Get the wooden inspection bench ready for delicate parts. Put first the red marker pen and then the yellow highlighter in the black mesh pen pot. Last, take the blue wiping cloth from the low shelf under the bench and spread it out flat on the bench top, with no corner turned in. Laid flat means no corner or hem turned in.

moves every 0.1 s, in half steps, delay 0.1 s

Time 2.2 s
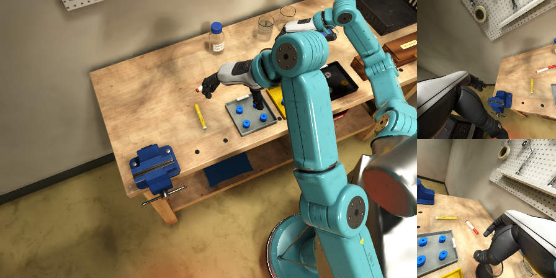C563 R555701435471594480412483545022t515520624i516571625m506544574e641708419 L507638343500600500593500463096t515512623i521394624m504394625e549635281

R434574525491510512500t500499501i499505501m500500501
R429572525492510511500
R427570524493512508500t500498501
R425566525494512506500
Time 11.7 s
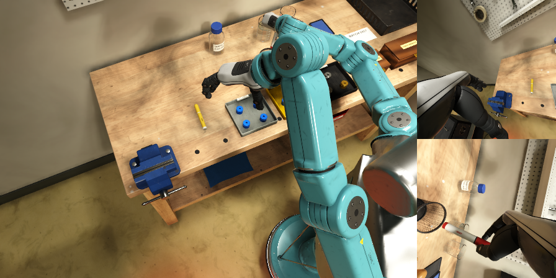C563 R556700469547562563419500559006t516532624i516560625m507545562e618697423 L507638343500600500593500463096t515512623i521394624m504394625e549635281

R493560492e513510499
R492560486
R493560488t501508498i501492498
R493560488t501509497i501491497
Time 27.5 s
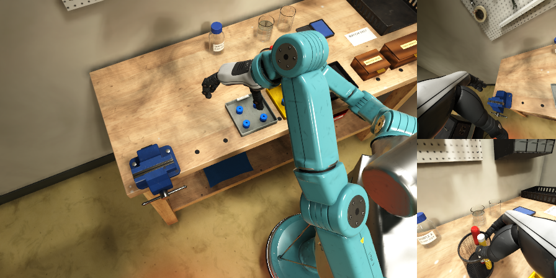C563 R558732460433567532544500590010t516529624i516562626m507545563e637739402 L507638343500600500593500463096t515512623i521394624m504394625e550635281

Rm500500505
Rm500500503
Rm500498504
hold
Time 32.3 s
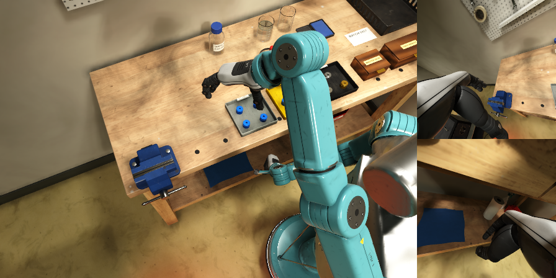C563 R553828375479598500532507595011t515528624i515565626m506544574e625762363 L507638343500600500593500463096t515512623i521394624m504394625e549635281

R517534548500506491500
R508514527500504496500
hold
hold
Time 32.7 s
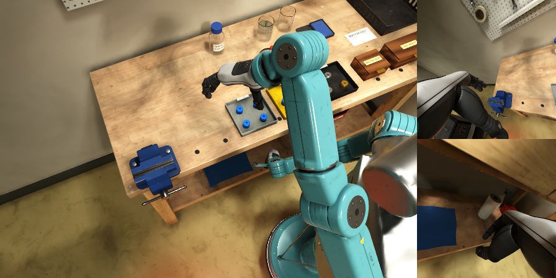C563 R557834384484599501536505593011t515528624i515565626m506544574e623761366 L507638343500600500593500463096t515512623i521394624m504394625e549635281

R500500500
Ri500501500
Rt500496501i500506501m500500504
Rt500483502i501519502m499502519
Rt500470501i501527501m498523542
Rt500468498i504528498m497555544
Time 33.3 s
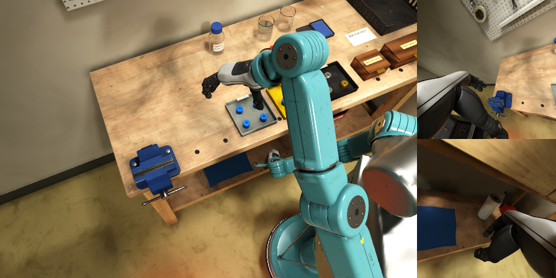C563 R557834384484599501536505593028t515518626i516578628m506544588e623761366 L507638343500600500593500463096t515512623i521394624m504394625e549635281

Rt500475496i504521496m499552528
Ri504513497m500539508
Rm501517500
hold
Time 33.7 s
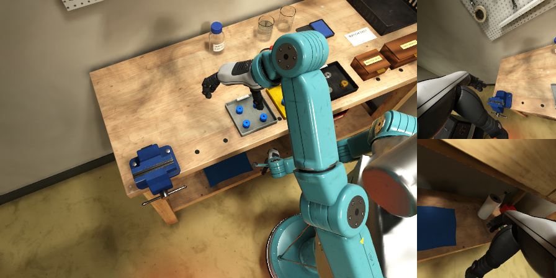C563 R556834384484599501536505593096t515489623i520605624m504601626e623761366 L507638343500600500593500463096t515512623i521394624m504394625e549635281

Ri501500500
Rm500501500
hold
R500502500 L500502500
R500508500e496506502 L498508501e494506497
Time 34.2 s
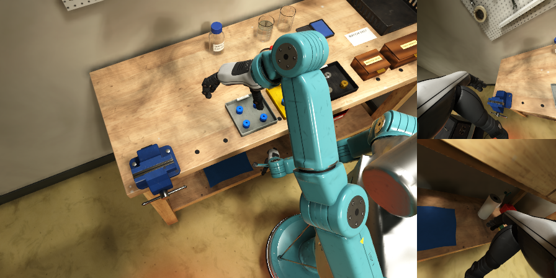C563 R557834384484599501536505593096t515488623i521605625m504606625e623761366 L507638343500600500593500463096t515512623i521394624m504394625e549635281

R502518499499500498500e497516504 L496518502e491516496
R502530499e499530503 L496530502e485526493
R500538500e499540503 L497540499e478534489
R500546500e499546503 L497548499499500498500e472538486
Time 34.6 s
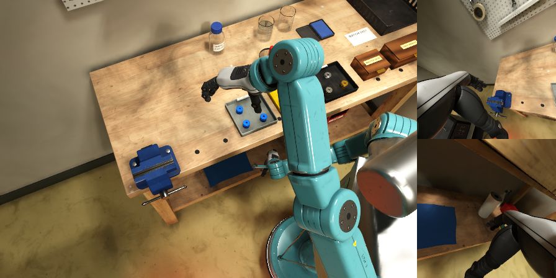C563 R557839384485599501536505593096t515488623i521605625m504606625e623764366 L506643344500600500593500463096t515512623i521394624m504394625e547638280

R500554500e496544502 L497554499e462540480
R500552500e496542502 L500552500e465538483
R502544499e499542503 L498544501e476538490
R500540500e499540503 L498540501e481536494
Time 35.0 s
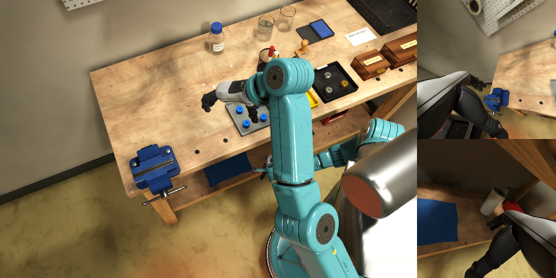C563 R557851384485599501536505593096t515488623i521605625m504606625e622774367 L506655344500600499593499463096t515512623i521394624m504394625e539647276

R500538500e499540503 L500538500e482536496
R500540500e497540504 L500540500e481538494
R502540499e498540505 L500540500e482536496
R500540500e497540504 L500542500e481538494
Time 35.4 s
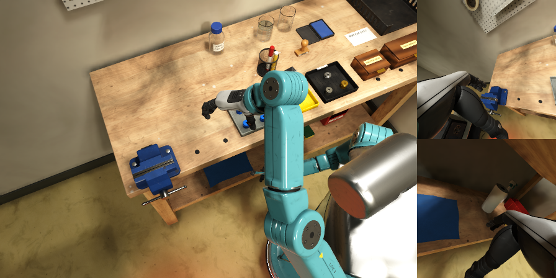C563 R557859384485599501536505593096t515488623i521605625m504606625e622783368 L506663344500600499593499463096t515512623i521394624m504394625e535655275

R500538500e499540503 L500540500e483538498
R500538500e499540503 L500536500e486536499
R500538500e497540504 L500538500e483536498
R500538500e498540505 L500538500e483536498
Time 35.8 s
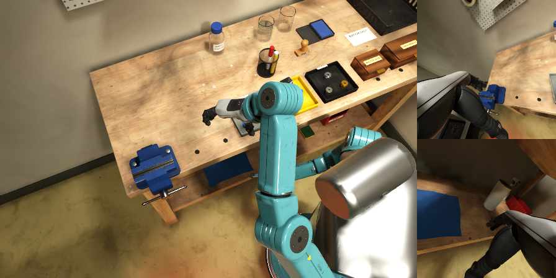C563 R557868383485599501536505593096t515488623i521605625m504606625e622792368 L506672344501600499593499463096t515512623i521394624m504394625e531663274

R500538500e498540505 L500538500e484538500
R500540500e497540504 L500542500e481538499
R500540500e497540504 L500540500e483538498
R500538500e497540504 L502538499e484538500
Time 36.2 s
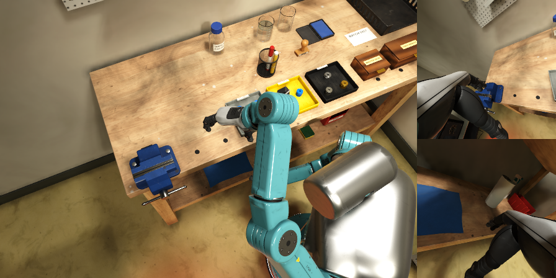C563 R557877383485599501536505593096t515488623i521605625m504606625e622800369 L505681344500600499593499463096t515512623i521394624m504394625e527671274

R498538501e497540504 L504538498e484538500
R500540500e497540504 L502540499e481538499
R498538501e497538504 L504536498e485536501
R498530501e500536504 L504526498e490534503
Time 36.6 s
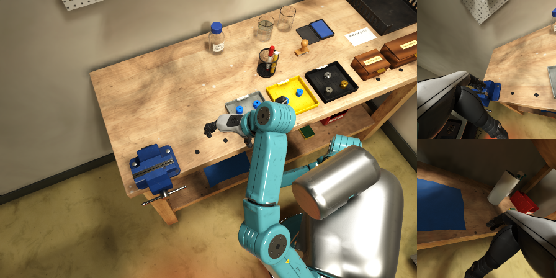C563 R557885384485599501536505593096t515488623i521605625m504606625e622809370 L506689344500600500593499463096t515512623i521394624m504394625e523679273

R498518501e501530506 L504516498e497526504
Re502516504 L504508500500500500500e501512502
R500500500501500502500 L504500500501500502500e500502500
R500500500
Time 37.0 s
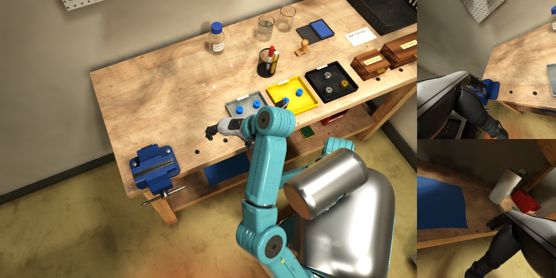C563 R557888384485599501536505593096t515488623i521605625m504606625e622815371 L507692343500600500593500463096t515512623i521394624m504394625e522684274

hold
L498504501
hold
hold
hold
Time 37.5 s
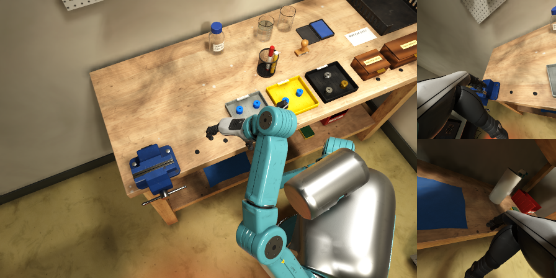C563 R556888384484599501536505593096t515488623i521605625m504606625e622815371 L507692343500600500593500463096t515512623i521394624m504394625e522684274

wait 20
R492508514500500496500t500509502i500496501m500497500
R483516527499500494500t500515502i500491501m500491500
R481518531499502494500t500517501i500489500m500488500
R482518533499502494500t500512500i500492499m500488500
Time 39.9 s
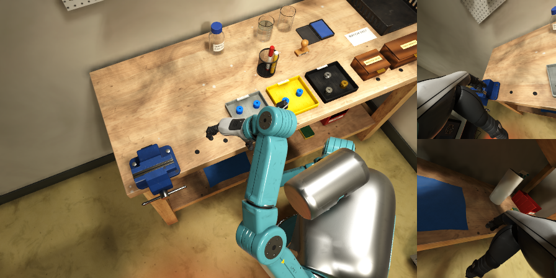C563 R555890387487599501536504593090t515495624i521599626m504602625e619815372 L507692343500600500593500463096t515512623i521394624m504394625e522684274

R479518532500500496500t500511500i500492499m500488500
R481518531500500496500t500512500i500489500m500488500
R481516531501502493500t500508500i500488500m500488500
R482516533501502493500i500488500m500488500
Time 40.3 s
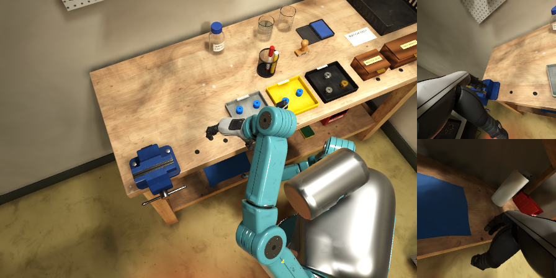C563 R551894394491600500537503593060t515512625i521586625m504586625e612816374 L507692343500600500593500463096t515512623i521394624m504394625e522684274

R482518533499500494500t500503500i500495500m500495500
R481518531499500494500i500496500m500496500
R481520531500502496500t500503500
R484522529500502496500i500497500
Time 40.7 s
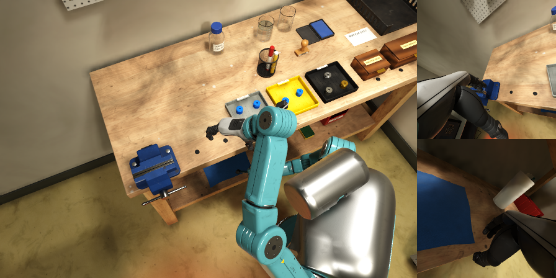C563 R547898401496600500538501592044t515517624i521576625m504576625e604816375 L507692343500600500593500463096t515512623i521394624m504394625e522684274

R487524526500500496500t501511498i500492499m500495499
R486524521t500501500i501500500m500499500
R489524517501500497500i500502500
R493524515
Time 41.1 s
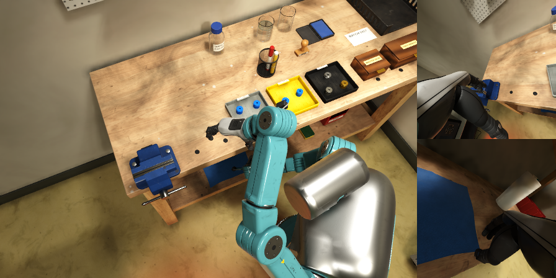C563 R544903406499600500539500592033t516523624i521570625m505572625e595815376 L507692343500600500593500463096t515512623i521394624m504394625e522684274

R493524513
R494526510
R495526507
R497524506
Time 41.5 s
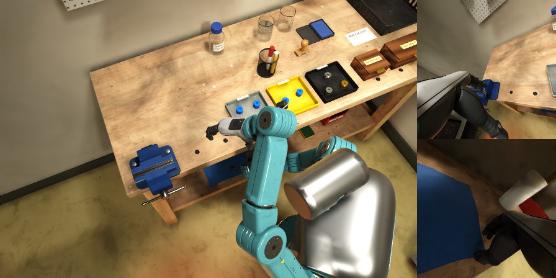C563 R542909409500600500539500592039t515520624i521574625m504574625e587814375 L507692343500600500593500463096t515512623i521394624m504394625e522684274

R497514504
hold
R500500500
hold
R501502502499498498500
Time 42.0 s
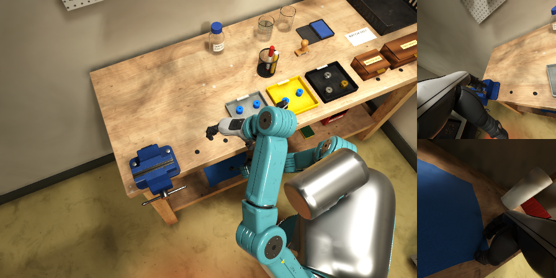C563 R542912410500600500539500592039t515520624i521574625m504574625e582813374 L507692343500600500593500463096t515512623i521394624m504394625e522684274

R501504506499490498500
R499506510502480499500
R500506512502478499500
R499504510500482500500
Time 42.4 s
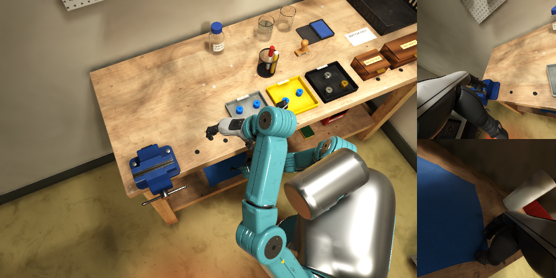C563 R542913411501600500532499595039t515519624i521574625m505574625e583813375 L507692343500600500593500463096t515512623i521394624m504394625e522684274

R501502506500488500500
hold
hold
hold
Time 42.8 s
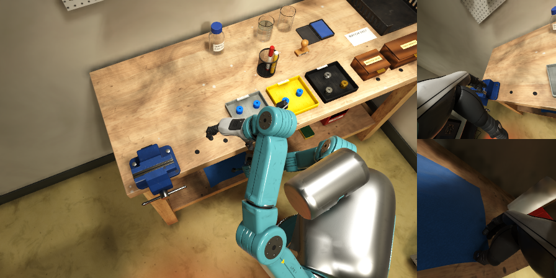C563 R542913413501600501523499597040t515519624i521574625m505574625e585813376 L507692343500600500593500463096t515512623i521394624m504394625e522684274

R500504500
R500506500
R502506499t500501500
hold
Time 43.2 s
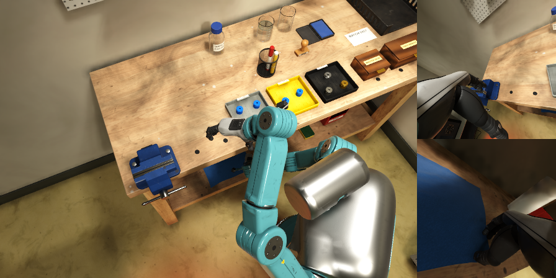C563 R541913413501600500523499597040t514519624i521574625m504574625e584813376 L507692343500600500593500463096t515512623i521394624m504394625e522684274

hold
R504504498t501501500m499501500
hold
Rt501501500
hold
R503504501t501501500
hold
Rt501505500i500495500m500495500
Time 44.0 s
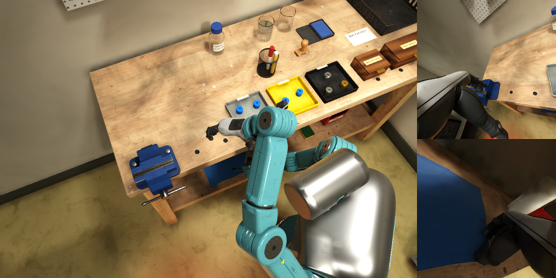C563 R542913413501600500523500597040t515519624i521574625m504574625e585813376 L507692343500600500593500463096t515512623i521394624m504394625e522684274

Rt500505500
R502502499i500495500m501495500
Rt500505500i500495500m500495500
R503504501i500495500m500495500
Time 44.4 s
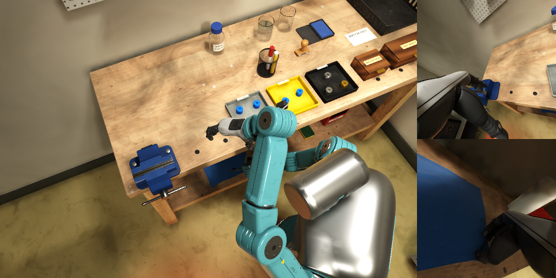C563 R542913413501600500523500597032t515522624i521569625m504569625e585813376 L507692343500600500593500463096t515512623i521394624m504394625e522684274

Rt500504500i500495500m500495500
Rt500505500i500495500m500495500
Rt500505500i500495500m500495500
Rt501506500i500495500m500495500
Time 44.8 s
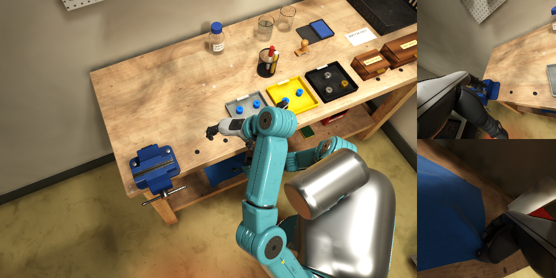C563 R541913413501600500523500597023t514525625i521563626m504563625e585813376 L507692343500600500593500463096t515512623i521394624m504394625e522684274

Rt501506500i500495500m500495500
Rt501506500i500494500m500495500
R504502500t500507500i500494500m500495500
Rt500507500i500494500m500495500
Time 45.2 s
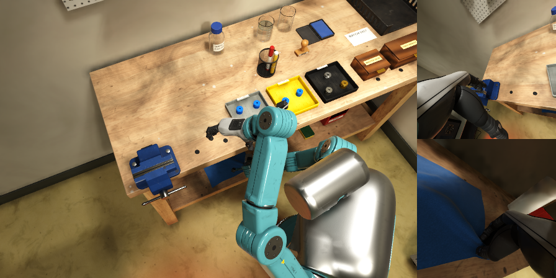C563 R541913413501600500523500597012t515530625i521556626m504556625e585813376 L507692343500600500593500463096t515512623i521394624m504394625e522684274

R503504501t500507500i500494500m500495500
Rt500507500i500493499m500495500
Rt500507499m500494500
Rt501506499
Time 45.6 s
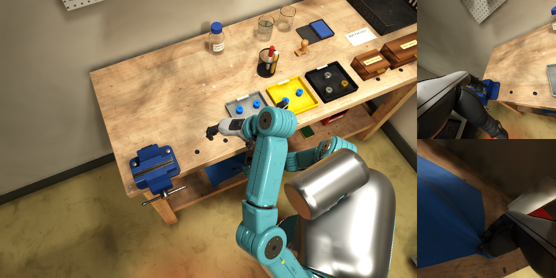C563 R542913413501600500523499597000t514536625i521550625m504550626e585813376 L507692343500600500593500463096t515512623i521394624m504394625e522684274

R503504501t502517494i499490496m501495497
Rt504531487i497481491m501492495
Rt506540479i496474486m501488492
R502502499
hold
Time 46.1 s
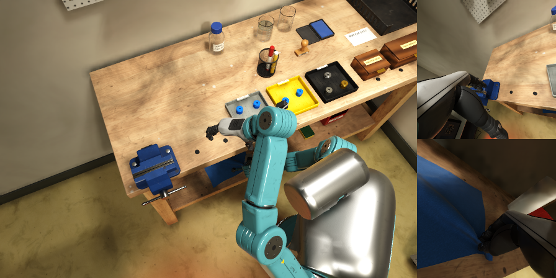C563 R542913413501600501523499597000t514538625i522548625m504548625e585813376 L507692343500600500593500463096t515512623i521394624m504394625e522684274

Rt506539479
Ri496475486
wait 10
Rt506539479
hold
hold
hold
R495488482502500499500
R490474465503498496500
R489464456
